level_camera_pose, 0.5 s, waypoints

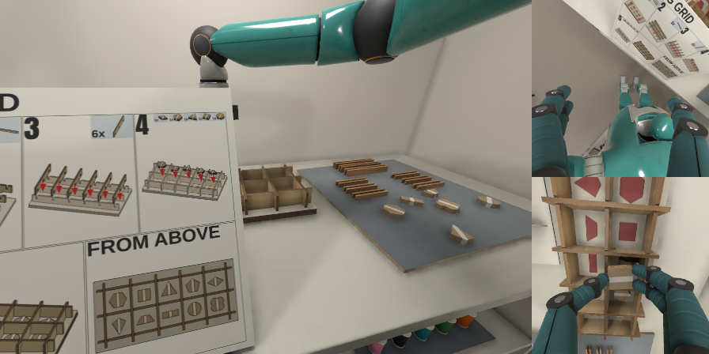R -106 164 431, 1 100 0, -32 1 95, 29, tips 0 -23 146, 12 23 146, -12 23 146. L -273 -191 -41, 0 100 0, 70 0 72, 126, tips 0 75 145, 12 -74 147, -12 -74 147. Base. Head -46 25. Camera 263, 0 42 91, 100 0 0
R473541358501600500468501595029t500500500i500500500m500500500 L432452240500600500570500572126t500500500i500500500m500500500 B500500500 E500500

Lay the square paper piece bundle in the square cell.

R459544357500600500481500598014t500502500i500498499m500498500
